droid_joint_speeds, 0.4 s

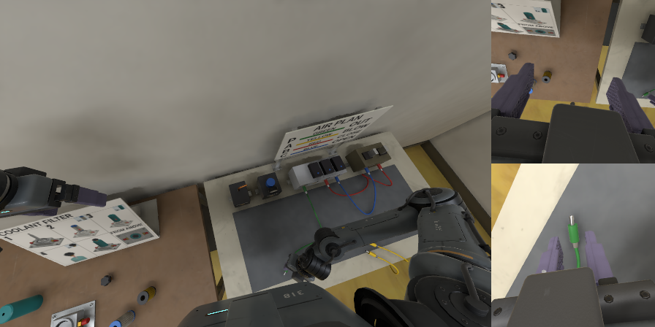R joints 39 55 -119 133 -35 -47 2, 19 -164 64, -24 22 -95, 67 74 0, 31. L joints -2 129 20 133 -71 38 147, 331 348 490, 0 0 -100, 0 -100 0, 94. Torso joints 603. Base. Head -11 69. Camera 215 -11 857, 36 -7 -93, -19 -98 0

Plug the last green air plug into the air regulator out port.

[-0.06, 0.05, 0.03, -0.26, 0.20, 0.45, -0.22, 0.67, 0.00, 0.00, 0.00, 0.00, 0.00, 0.00, 0.00, 0.00, 0.000, 0.000, 0.000, 0.000, 0.00, 0.00]
